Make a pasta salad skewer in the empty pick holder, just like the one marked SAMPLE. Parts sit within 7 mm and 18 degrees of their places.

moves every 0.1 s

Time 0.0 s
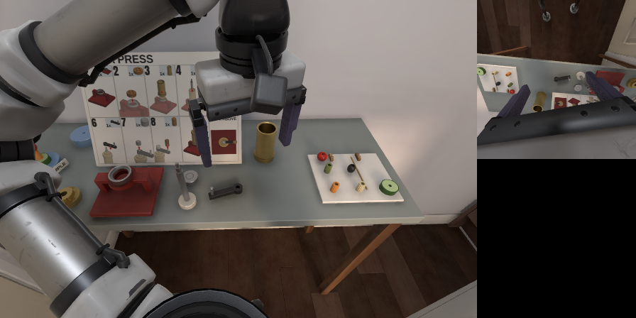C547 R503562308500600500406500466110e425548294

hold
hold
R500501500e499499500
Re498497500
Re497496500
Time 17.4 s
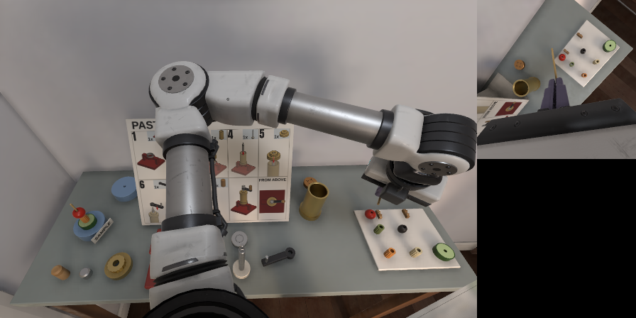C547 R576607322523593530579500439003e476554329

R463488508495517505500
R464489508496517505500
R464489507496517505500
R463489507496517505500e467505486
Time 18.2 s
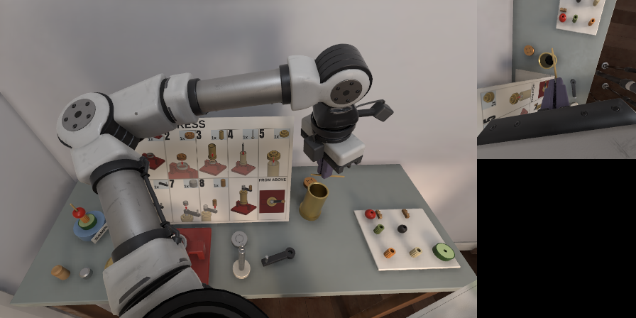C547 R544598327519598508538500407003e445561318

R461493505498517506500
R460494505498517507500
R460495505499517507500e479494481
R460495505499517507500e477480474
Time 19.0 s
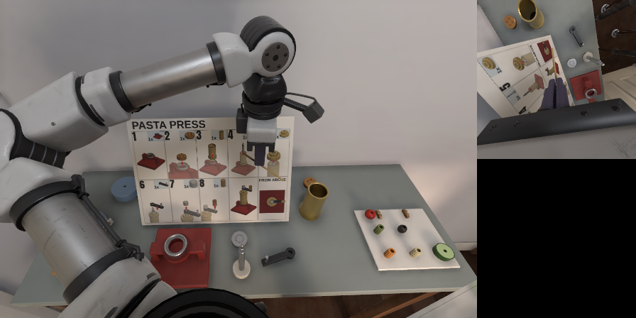C547 R509593332501600500487500401003e426554299

R461499503502516508500e485497478
R462500502502516508500e486494476
R462501502502517508500e486490472
R462501502503517508500e486496473
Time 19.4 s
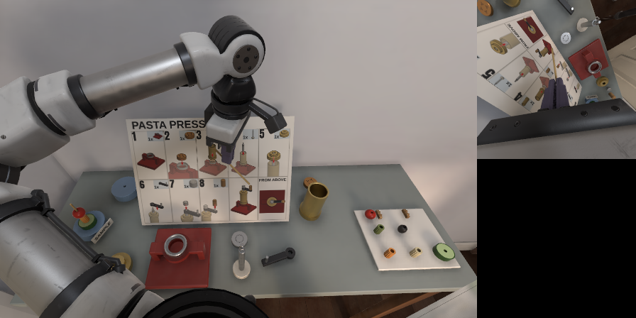C547 R492593333491599504463500407003e420551287

R461502502504516508500e485501472
R460502503504516508500e486495466
R461502503504516507500e487497465
R462503503505516507500
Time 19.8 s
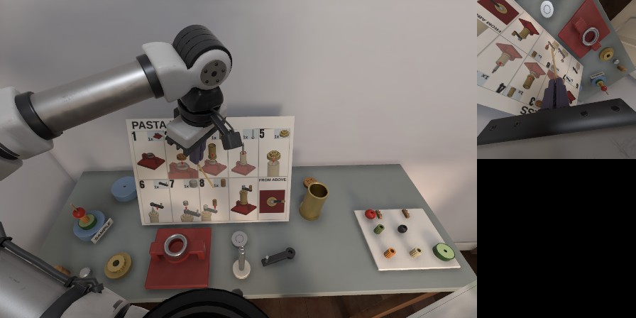C547 R475594334482597513442500419003e414550274

R463504503506516507500
R463505502506516507500e487508461
R463504502507515507500e490502455
R463503502508515506500e491509454
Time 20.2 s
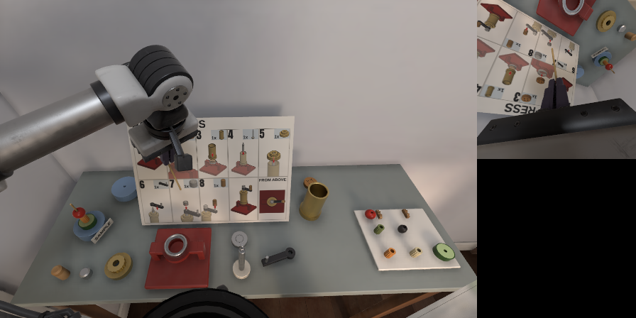C547 R459596335477593527424500435003e408554257

R462504502508516506500e491521456
R461506503508516506500e492529457
R462507504508515505500e494533458
R462506505509515504500
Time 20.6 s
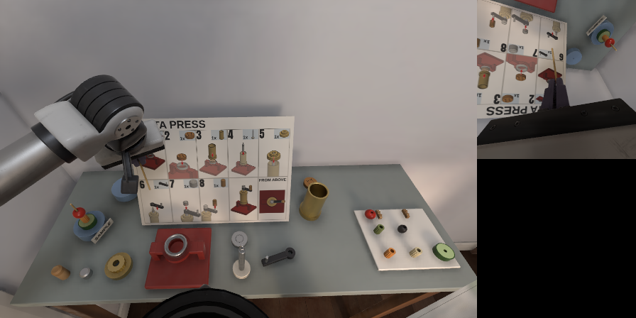C547 R442599336478587543411500454003e405566239

R461508507510514504500
R461511509511514504500
R463517512511514504500
R466520513511512503500
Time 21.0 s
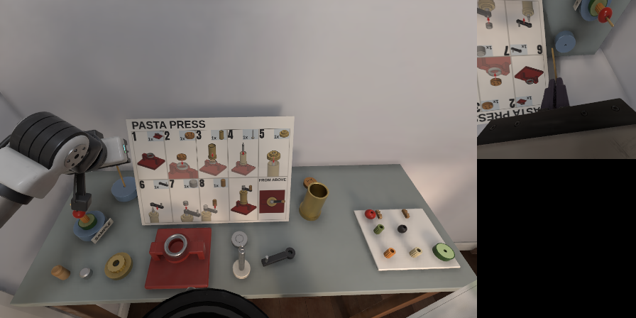C547 R426604340484578560403500474003e406583223

R474517511509509502500
R483511508506506502500
R492506504
R498502501501501500500
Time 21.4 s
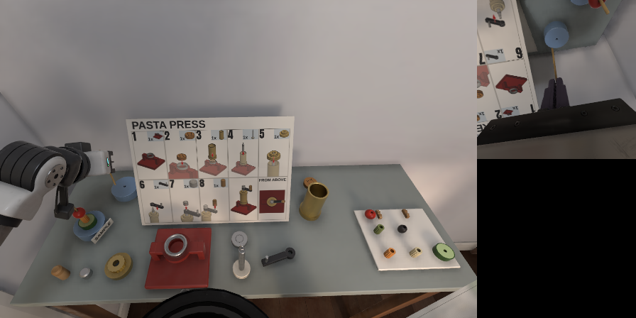C547 R418609344489572568401500484003e408593219

hold
hold
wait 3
R501500500
hold
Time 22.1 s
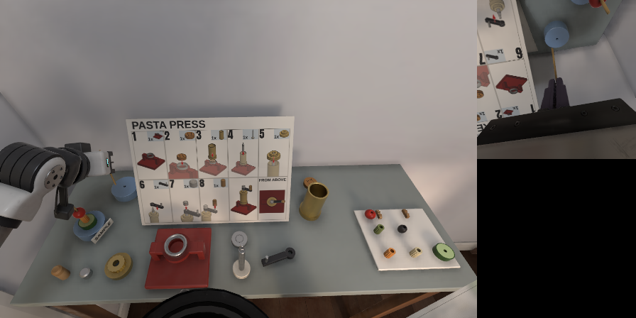C547 R418609344489572569401500484003e408593218

hold
hold
R499502503501500500500
R497504507502500500500
R494507510503500499500
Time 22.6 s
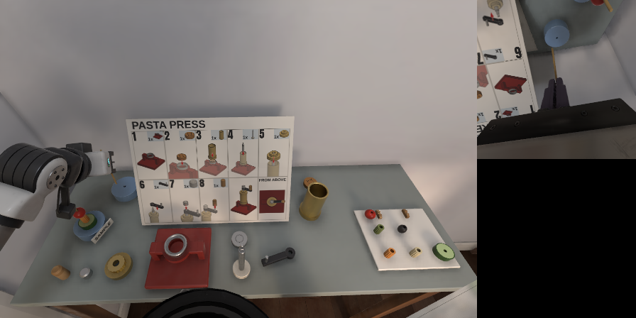C547 R417610345489571570401500484003e408594219

R492510513505501499500
R492513515506501499500
R492516515505501499500
R492518514504500499500
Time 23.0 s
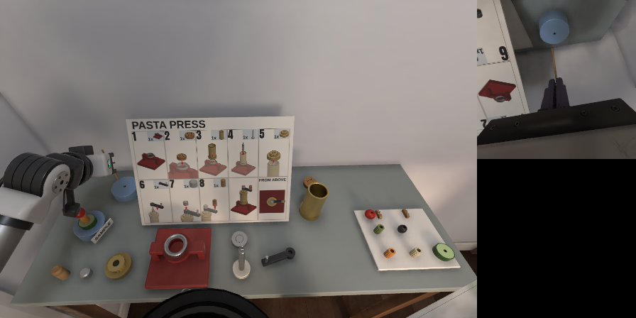C547 R414615351491566575401503486003e409601221

R493519512503500499500e504520506
R495520509
R496521507
R498516504
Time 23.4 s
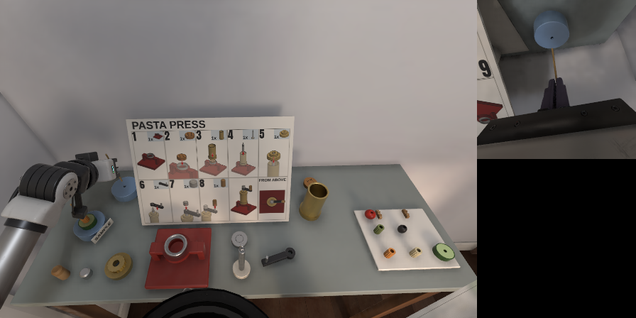C547 R412623355492564576401504486003e410608223

R500511502
R500506500
hold
hold
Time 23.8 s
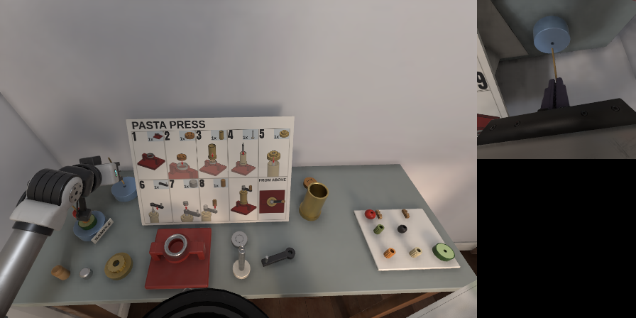C547 R412627356492564576401504486003e411609223

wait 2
R499501500
R498503500
R499504500
R499505500
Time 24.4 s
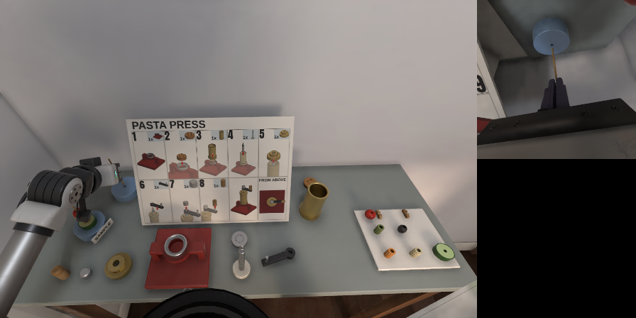C547 R411628356492564576401504486003e411610223

R499505500
R500504500
hold
hold
R500500500
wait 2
R500501500
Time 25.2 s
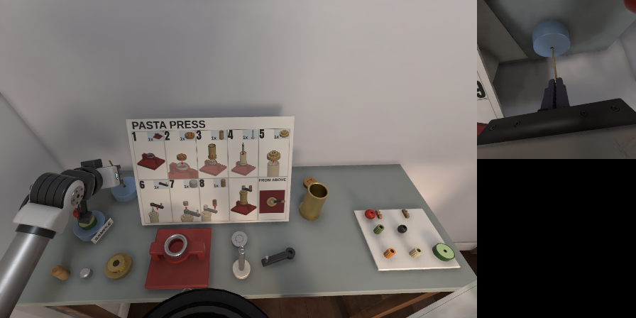C547 R411630356492564576401504486003e411611223

R500502501
R500503501
R500503500
R500504500
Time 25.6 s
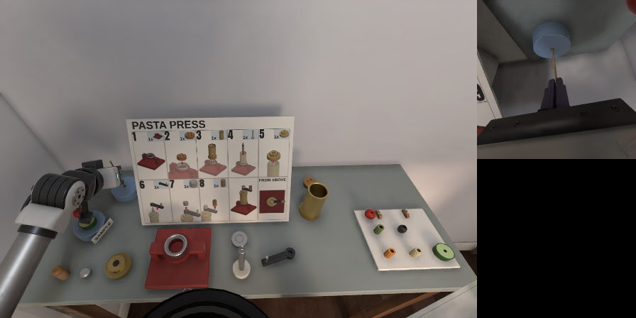C547 R411631356492564576401504486003e412611223

R500504500
R500503500
R500503500
R500503500
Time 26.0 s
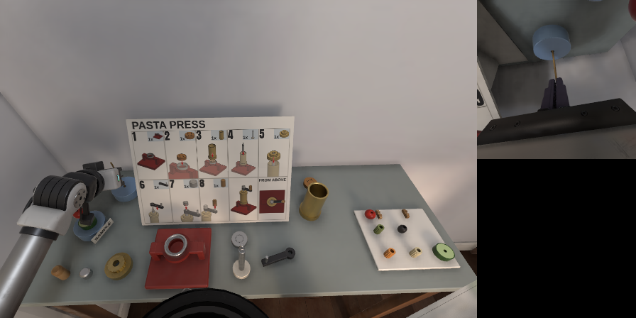C547 R411632356492564576401504486003e412612223

R500503499
R500502499
R500502500
hold
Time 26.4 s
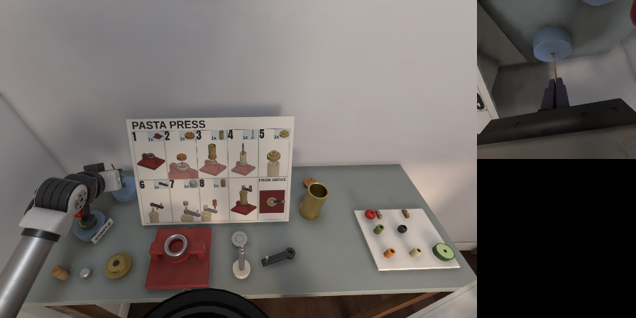C547 R411633356492564576401504486003e412613222

hold
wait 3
R500502500
R500503500
R500503500
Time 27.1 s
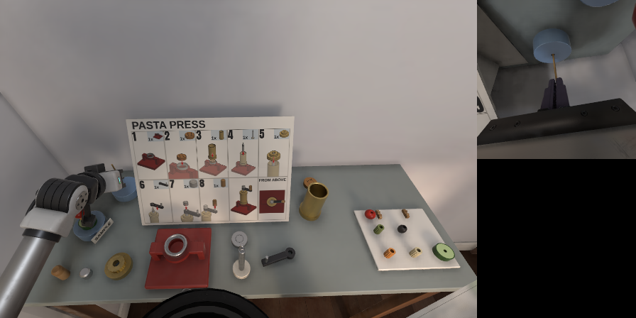C547 R411634356492564576401504486003e412613222

R500503500
R500504500
R500504500
R500503500
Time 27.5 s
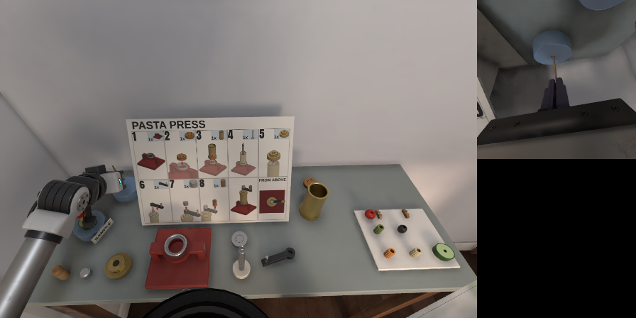C547 R411635356492564577401504486003e413614222

R500504500
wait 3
R500505500
hold
R500506500
hold
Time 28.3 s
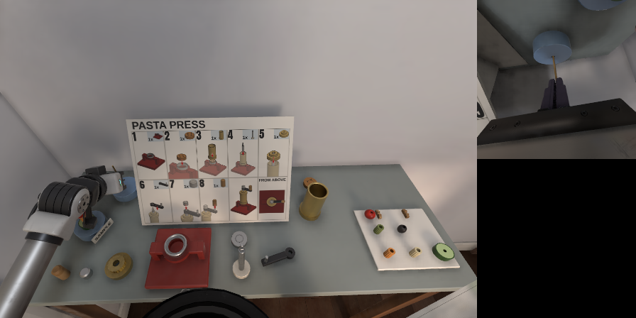C547 R411635356492563578401504486003e413614222

R500507500
R500508500
hold
R500509501
hold
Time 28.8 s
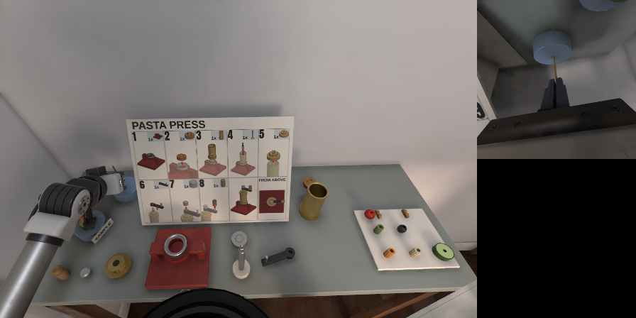C547 R411636356492562578401504486003e413615222

hold
R500507500
hold
hold
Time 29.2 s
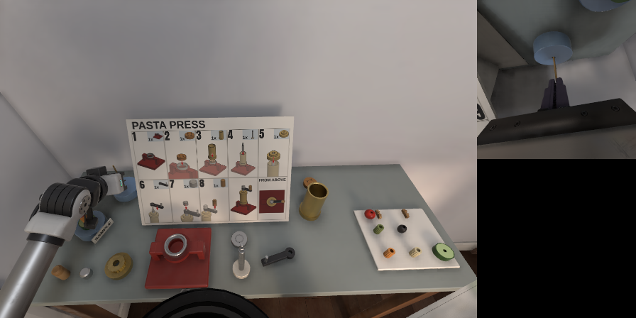C547 R411636356492562578401504486003e413615222

R499506500
R499505500
R499504500
R500503501
R500501501
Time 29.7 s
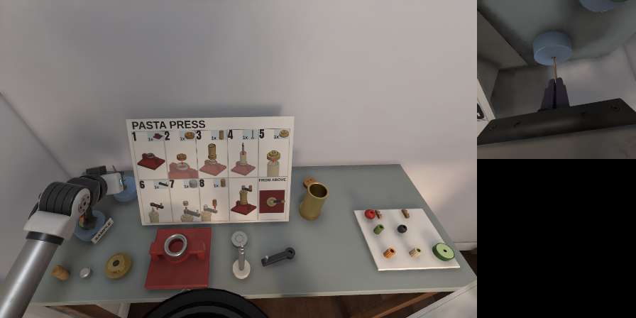C547 R411636356492563577401504486003e413614222

R500500500
R500498500
R500497500
hold
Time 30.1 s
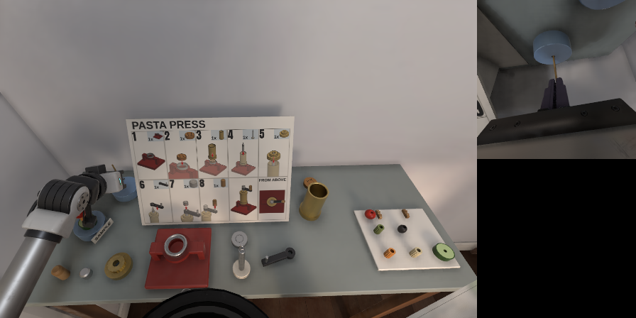C547 R411635356492564576401504486003e412613222

R500499500
hold
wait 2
R500499500500500500490e501504500
R500497500
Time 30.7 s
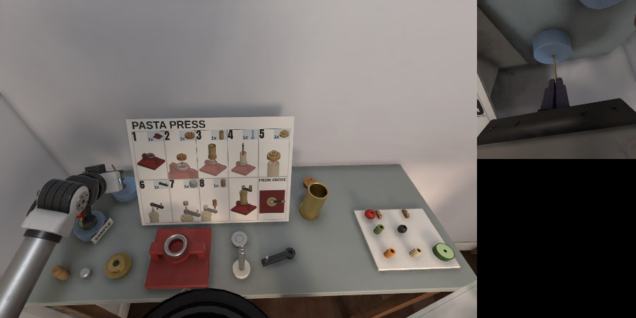C547 R411635356492564576401504486003e413613222

R500495500
R500494500
R500493500
R500493500
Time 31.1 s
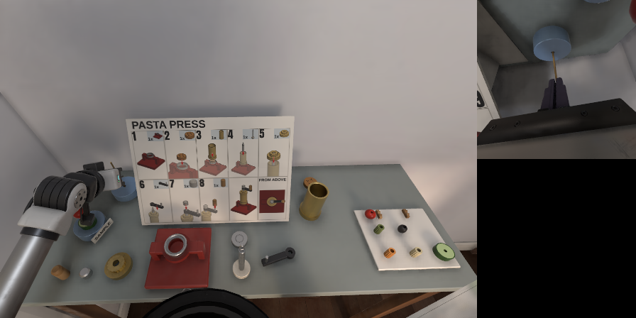C547 R411632356492564576401504486002e412612223

R500493500
R500493500
R500495500
R500497500
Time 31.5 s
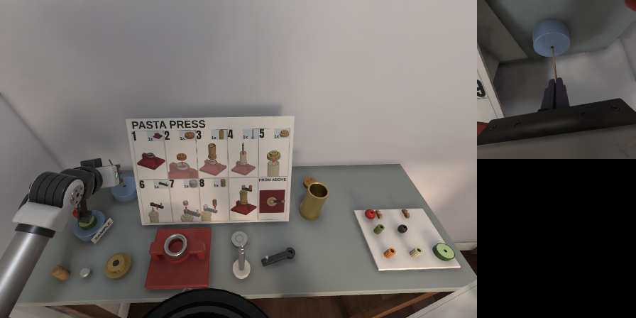C547 R411629356492564576401504486002e411610223

hold
hold
R500500500
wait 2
R500501500
R500502500
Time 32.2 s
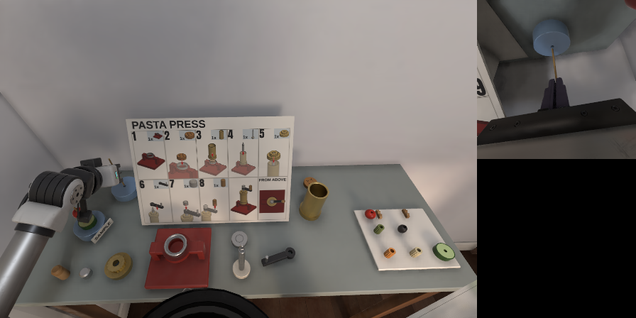C547 R411629356492564576401504486002e411610223

R500503500
R499504500
R499504500
R500504500
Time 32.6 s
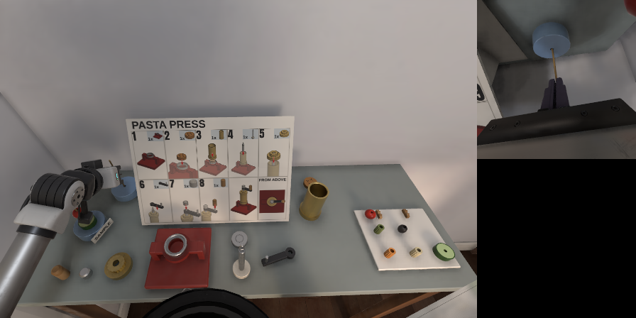C547 R411631356492564576401504486002e412611223

R500505500
R500505500
R500505500
R500505500
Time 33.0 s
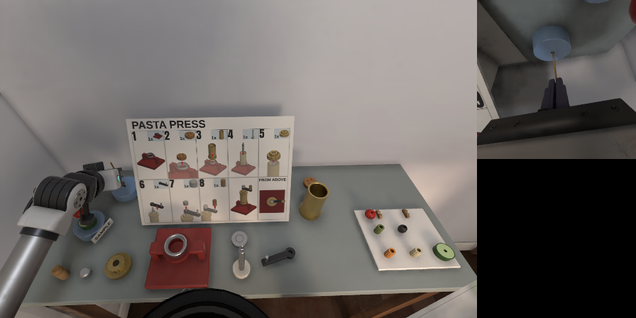C547 R411633356492564576401505486002e412612223

R500505500
R500505500
R500504500
R500504500
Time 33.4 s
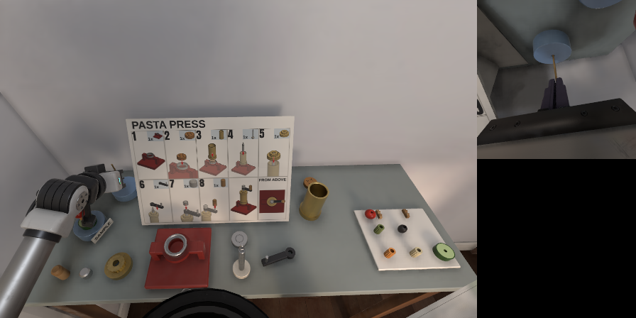C547 R411635356492564576401504486002e412613222

R500505499
R500505499
R501504500
R500506500
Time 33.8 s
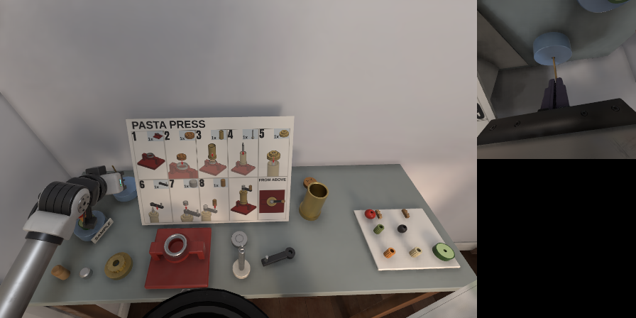C547 R411636356492563577401504486002e413614222

R500508499
R499509499e499496498
R499510500e496490499
R499511500e495488500
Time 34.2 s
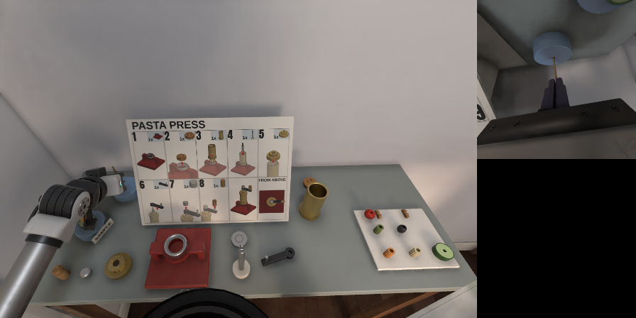C547 R411636356492562578401504486002e413613221

R499511500e496492501
hold
hold
hold
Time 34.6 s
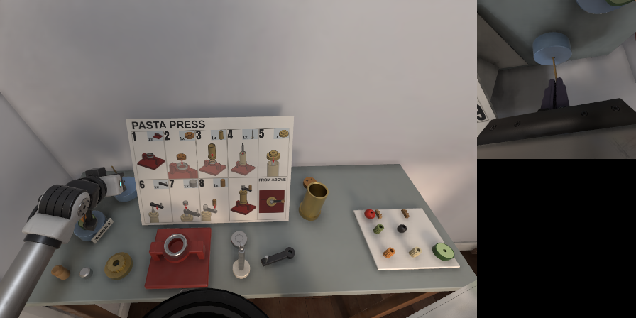C547 R411636356492561578401504486002e412611221

hold
R500509501
R500508501
R500507501
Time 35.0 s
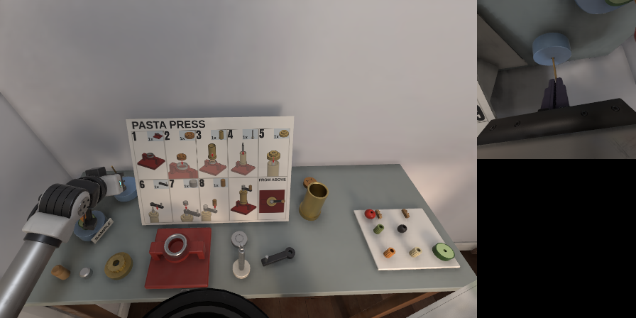C547 R411636356492562578401504486002e412611221

R501505501
R501504501
R501502501
R500501501
